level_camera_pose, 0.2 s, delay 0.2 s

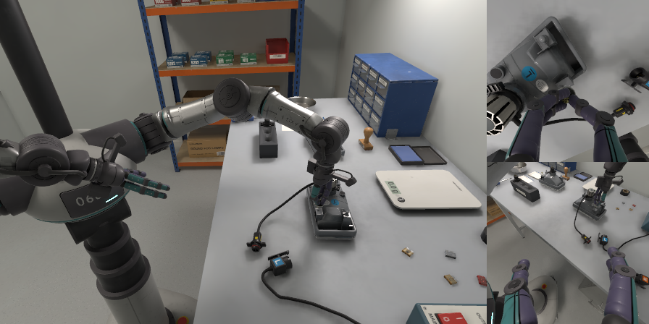R -186 305 416, 65 61 45, 65 -13 -75, 83, tips 0 -50 96, 8 49 97, -8 49 97. L 155 436 498, -3 100 0, -69 -2 -72, 0, tips 0 6 95, 8 -3 96, -8 -5 95. Camera 528, -3 54 84, 100 5 0
R453576354565561545565487425083t500500500i500500500m500500500 L539609375497600500431498428000t500500500i500500500m500500500

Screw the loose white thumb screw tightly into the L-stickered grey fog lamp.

L539611375495600502431498428000t500496498i500506498m500501500
